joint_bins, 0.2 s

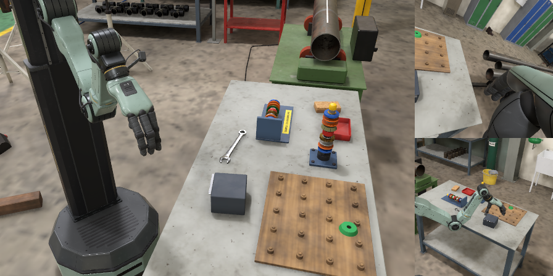R joints 3 45 106 2 -114 -2, 714 -10 311, 0 0 -100, 100 0 0, 115, tips 19 -13 148, 27 125 149, 5 126 150, -16 126 145. Torso joints 673. Base. Camera 1542 -364 894, -68 47 -56, 58 82 -2

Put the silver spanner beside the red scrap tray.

128 128 129 128 127 128 255 128 128 128 128 128 128 128 128 128 128 128 128 128 129 128 144
